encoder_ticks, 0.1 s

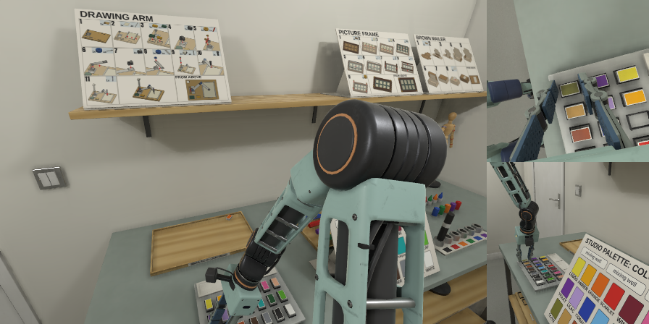R joints 40 22 32 136 28 33 -124, 353 63 44, 0 45 -89, 100 0 0, 37. Torso joints 343. Base. Camera 8 105 666, 87 -30 -39, -33 -95 0
2505,2299,2413,3595,2365,2420,637,37,343,0,0,2048

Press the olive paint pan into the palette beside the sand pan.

2504,2298,2412,3595,2364,2420,639,44,343,0,0,2048
